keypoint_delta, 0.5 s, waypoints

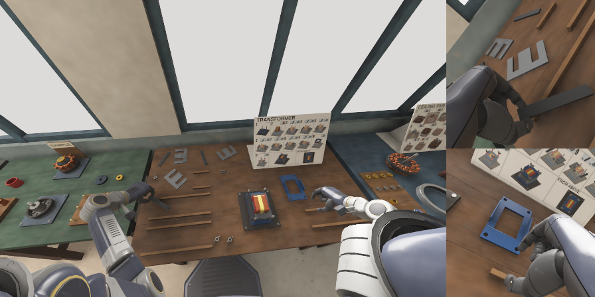R 412 656 245, -18 98 -1, -8 0 100, 24, tips 15 20 124, 15 74 125, 6 43 74, -10 41 66, -21 39 59. L -349 693 286, 4 100 9, -42 10 -90, 6, tips 15 -32 124, 15 -61 126, 7 -45 63, -10 -42 56, -22 -41 51. Base. Camera 1543, 0 76 65, 100 0 0

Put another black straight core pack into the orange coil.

R500500500500500496500500505t499500500i500500500m500500500r500500500l500500500 L519476505493499484487504474t501487496i502513496m500500500r500498499l500499499
